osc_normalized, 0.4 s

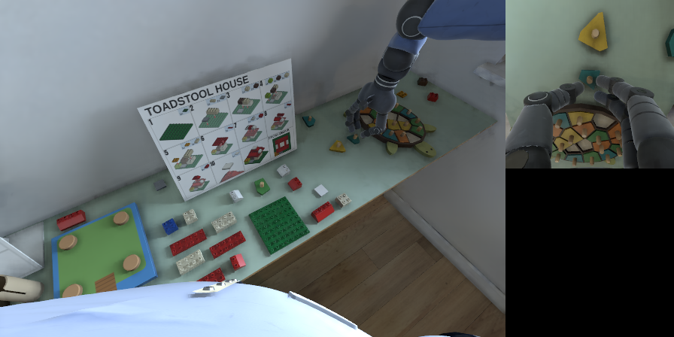R 765 -231 49, -1 0 -100, 70 72 0, 19, tips 0 -21 176, 15 20 178, -15 19 178. Base. Camera 127 11 613, 56 13 -82, 22 -97 0

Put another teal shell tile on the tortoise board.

[-0.001, -0.005, -0.083, 0.000, 0.000, 0.000, 0.75, 0.000, 0.000, 0.000, 0.000, 0.000, 0.000, 0.000, 0.000, 0.000, 0.000, 0.000, 0.000]
